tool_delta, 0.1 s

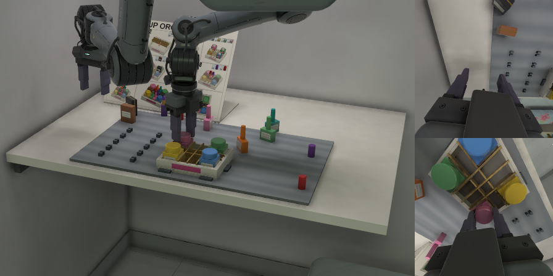R -46 694 1607, 0 100 0, -75 0 -66, 40. L -313 624 1773, 0 100 0, 87 0 -49, 66. Base. Camera 767, 1 40 92, 100 -3 0

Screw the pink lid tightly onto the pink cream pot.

R500500501500500517492 L500500500 B500500500
